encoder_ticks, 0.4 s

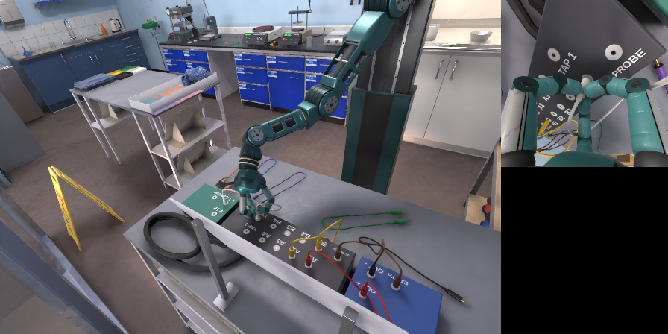R joints 25 37 51 41 -52 141, 635 -150 895, 17 25 -95, -98 -5 -19, 7, tips 0 -13 136, 8 4 134, -12 7 136. Torso joints 759. Base. Camera 1043 224 1503, -59 -54 -60, -59 79 -12
2334,2469,2633,2519,1454,3648,7,0,-13,136,8,4,134,-12,7,136,759,0,0,2048

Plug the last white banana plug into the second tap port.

2332,2473,2603,2527,1470,3630,0,0,2,125,-11,-6,118,9,-5,118,759,0,0,2048
